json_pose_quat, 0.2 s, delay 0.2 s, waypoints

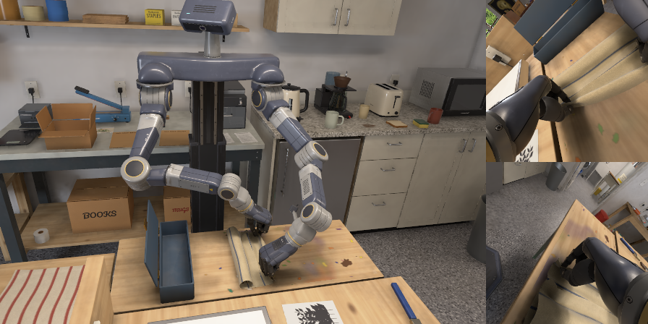R 389 123 17, 0 -1 -100, 1 100 -1, 0, tips 16 39 123, 18 53 125, 7 44 64, -10 42 57, -22 41 52. L 581 109 17, 0 -2 -100, 1 100 -2, 0, tips 15 -41 124, 17 -55 125, 7 -44 64, -10 -42 57, -21 -41 52. Base. Camera 1335 -173 777, -87 21 -44, 21 98 5
{"right": {"position": [0.389, 0.123, 0.017], "rotation": [0.000, -0.006, -1.000, 0.003], "gripper": 0.000, "thumb": [0.016, 0.039, 0.123], "index": [0.018, 0.053, 0.125], "middle": [0.007, 0.044, 0.064], "ring": [-0.010, 0.042, 0.057], "little": [-0.022, 0.041, 0.052]}, "left": {"position": [0.581, 0.109, 0.017], "rotation": [0.000, -0.006, -1.000, 0.009], "gripper": 0.000, "thumb": [0.015, -0.041, 0.124], "index": [0.017, -0.055, 0.125], "middle": [0.007, -0.044, 0.064], "ring": [-0.010, -0.042, 0.057], "little": [-0.021, -0.041, 0.052]}, "base": [0.000, 0.000, 0.000]}

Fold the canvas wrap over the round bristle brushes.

{"right": {"position": [0.389, 0.107, 0.047], "rotation": [-0.001, -0.007, -1.000, -0.005], "thumb": [0.016, 0.047, 0.121], "index": [0.019, 0.044, 0.121], "middle": [0.007, 0.045, 0.063], "ring": [-0.010, 0.042, 0.056], "little": [-0.021, 0.041, 0.052]}, "left": {"position": [0.582, 0.093, 0.047], "rotation": [0.000, -0.007, -1.000, 0.010], "thumb": [0.016, -0.051, 0.121], "index": [0.017, -0.047, 0.122], "little": [-0.021, -0.042, 0.050]}, "base": [0.001, 0.000, 0.000]}
